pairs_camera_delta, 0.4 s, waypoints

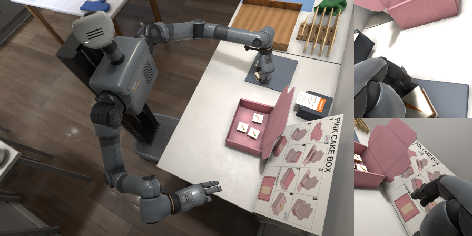R 98 278 728, 48 30 82, 83 -45 -33, 96, tips 16 -13 122, 29 106 124, 6 107 125, -13 40 67. L 471 -243 1091, 13 31 94, -29 -90 33, 45, tips 17 -16 124, 26 -78 125, 6 -78 125, -13 -40 60. Base. Camera 1768, -17 -43 -89

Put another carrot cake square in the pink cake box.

R: position x=+0 y=+0 z=+0 thumb thumb_x=+0 thumb_y=+0 thumb_z=+1 index index_x=+0 index_y=+0 index_z=+0 middle middle_x=+0 middle_y=+0 middle_z=+0 ring ring_x=+0 ring_y=+0 ring_z=+0 | L: position x=-1 y=-3 z=-7 rotation rx=+0.1 ry=+0.0 rz=+0.0 grip=-15 thumb thumb_x=+0 thumb_y=-7 thumb_z=-1 index index_x=+0 index_y=+4 index_z=+0 middle middle_x=+0 middle_y=+5 middle_z=-1 ring ring_x=+0 ring_y=-1 ring_z=-3 | base forward=+0 left=+0 turn_left=+0.0
